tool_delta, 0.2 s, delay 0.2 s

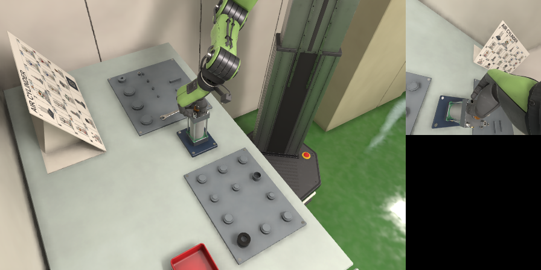R -3 719 682, 17 96 22, -98 18 -3, 8, tips 15 30 125, 15 64 126, 7 43 75, -10 41 66. Base. Camera 881, 2 77 64, 100 -3 0

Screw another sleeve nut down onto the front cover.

R501499500493493470499t500500500i500500500m500500500r500500500 B500500500
